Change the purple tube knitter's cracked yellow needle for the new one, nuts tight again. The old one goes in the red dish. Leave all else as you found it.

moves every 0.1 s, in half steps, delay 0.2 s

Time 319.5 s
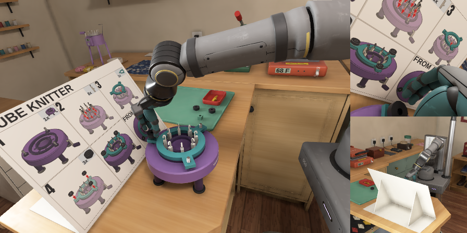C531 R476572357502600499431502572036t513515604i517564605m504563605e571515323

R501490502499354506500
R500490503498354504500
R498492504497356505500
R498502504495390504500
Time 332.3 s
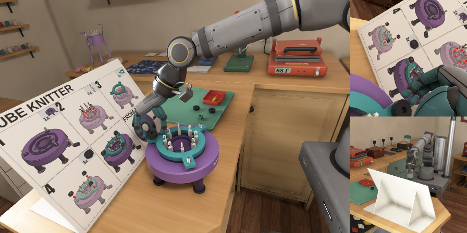C531 R477573357503600502401504486036t513515604i518564605m504563606e575509343

R500514503
R501512502
hold
hold
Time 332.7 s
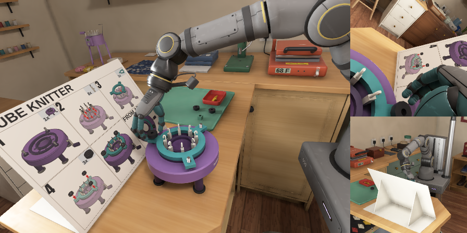C531 R477573357501600502422502437036t513515604i518564605m504563606e569515351

hold
hold
Rt500505500i500495500m500494500
hold
Ri500495500
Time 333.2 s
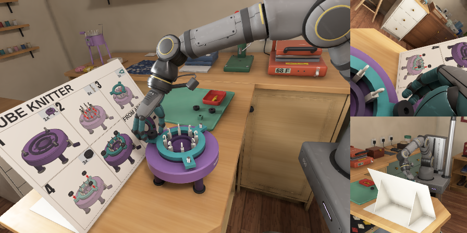C531 R477574357501600501423501436036t513515604i518564605m504563606e569515352

Rt500504500i500495500m500494500
Rt500503500i500495500m500494500
Rt500504500i500495500m500494500
Rt500499500i500495500m500500499
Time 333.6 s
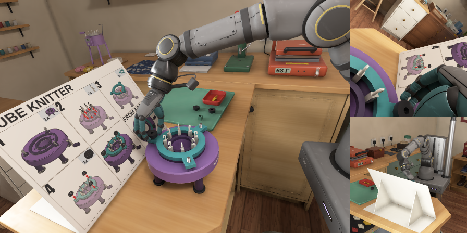C531 R477574357501600501423501436024t513520604i518557605m504556606e569515352

Ri500497500
R500500503500520500500t500508498i500496498m500495498
R500500503500556500500t501515496i499491497m500492498
R500500503500592500500t501515496
R500500503500614500500
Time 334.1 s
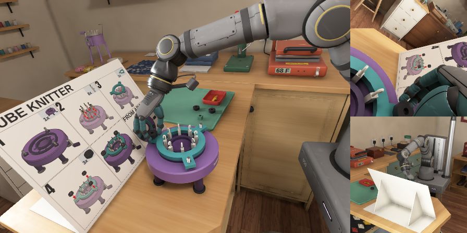C531 R477574357501600501422501437022t513520604i518554606m503556605e569515351

R500500503500622500500t501514496i500491497m501492497
R500502503500624503500t501515496i500489496m501491497
R499502506500624503500t501517495i499488495m501490496e502510395
R501500504501624502500t501518494i499487495
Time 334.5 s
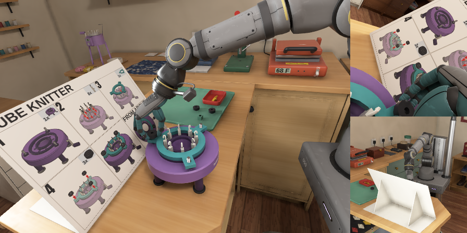C531 R476574357502600500401502488019t513523604i518554605m503555606e575510342

R501498504501624502500i499488496
R501498504504626502500
R503496503504626502500
R503498503504626499500
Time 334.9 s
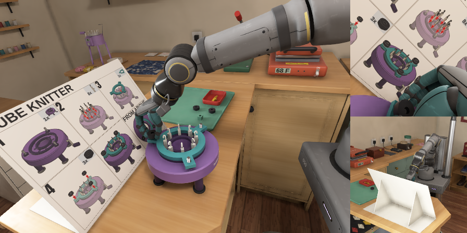C531 R476575357501600498416502554018t513523604i518553605m504555605e573513326

R503498503503622500500
R503498503503616500500
R504500502503602500500
R506500501502570499500
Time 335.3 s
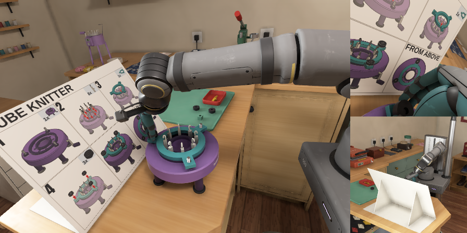C531 R475574358500600499471501596018t513523604i518553605m504555606e563527317

hold
Rt501512497i499493498m500492497
Rt501514496i499491497m500491496
Rt501516495i499490496
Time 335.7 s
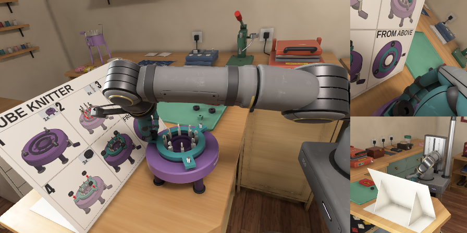C531 R475574358499600500516500599018t513523604i518553605m504555606e552540325

Rt500518495i499488496m500490496
Rt500508498i499495499m500496499
Rt499500500i500500501m500501500
Rt500499500i500501500m500501500
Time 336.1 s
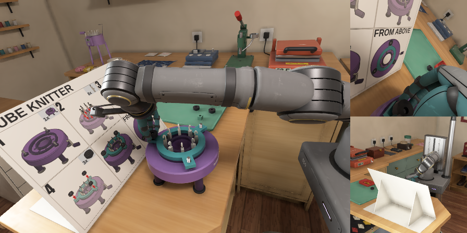C531 R475574358500600500518500598018t514523604i518553605m504554605e551541326

Rt499498500i500501500m500502500
Rt499498500i500502499m500502500
Rt499496500i500503500m500503500
Rt499493500i499508500m500507500
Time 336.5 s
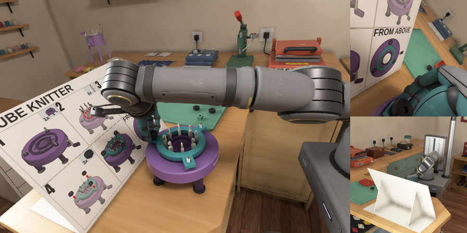C531 R476574358500600500518500598023t515521604i519556606m504557606e551541326

Rt499495500i499508500
Ri499505499
Ri500501499
hold
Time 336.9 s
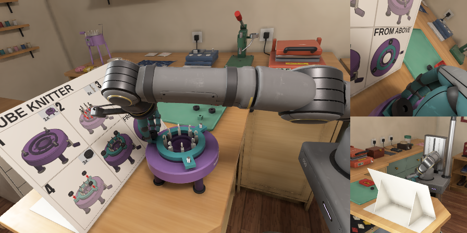C531 R476574358500600500517500598035t513515604i518563605m504563606e551541326

hold
R501494502
R501482502
R500478503498482501500
R500484503498452501500
R500492500500426500500
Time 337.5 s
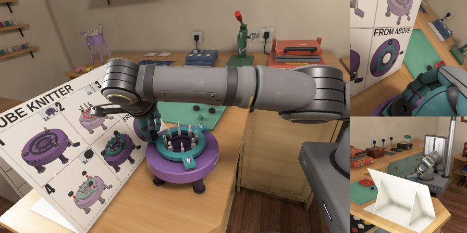C531 R476574358500600500517500598036t513515604i518563605m504564606e551540326

R503496497500402500500
R504500499500380500500
R504502499500366500500
R504504499500358500500
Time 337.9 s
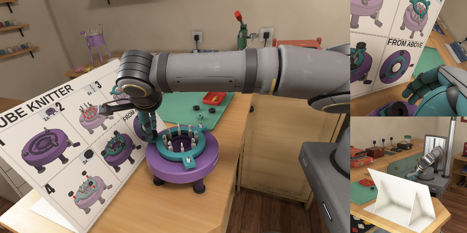C531 R475571358500600499484501599036t513515604i518563605m504564606e560530319

R503504497501354502500
R503500497501354502500
R502494499501354504500
R500488500501354504500e501490605
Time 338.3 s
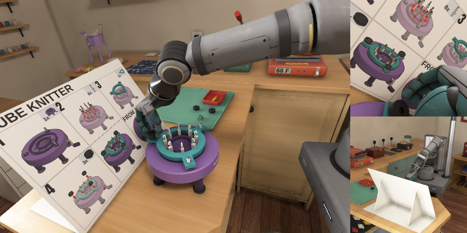C531 R476573357502600498420503560036t513515604i518563605m504564606e573513325

R498488501499354506500
R498490501497354505500
R498500501495380504500
R500512503495424504500
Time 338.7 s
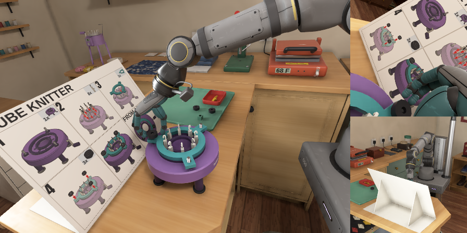C531 R477572357503600502401503483036t513515604i518563605m504564606e575510342

R500516503
R501512502
hold
hold
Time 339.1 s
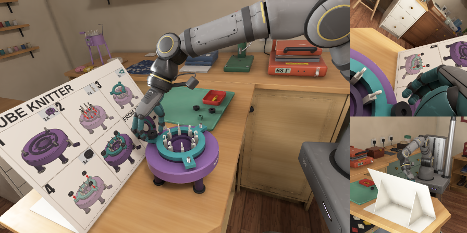C531 R477574357501600501423501436036t513515604i518563605m504564606e569515351

hold
Rt500503500i500498500m500496499
Rt500505500i500497500m500494499
Ri500497501
Rt499504500i500497501m500495500
